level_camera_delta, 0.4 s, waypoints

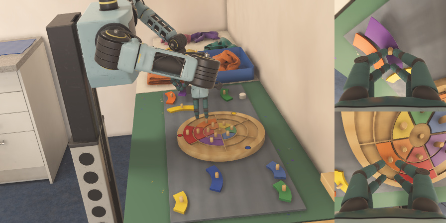R 66 727 1399, 2 100 -1, -9 -1 -100, 20, tips 19 -18 132, 19 18 131, -19 17 131, -19 -17 131. L -5 739 1712, 0 100 0, 88 0 -47, 8, tips 19 12 131, 19 -12 131, -19 -7 129, -19 7 129. Base. Camera 812, -5 45 89, 99 10 0

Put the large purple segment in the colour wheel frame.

R498498493500501500503t500498499i500501500m500501500r500499500 L500494494500503500492t500497499i500504498m500497501r500503501 B500500500
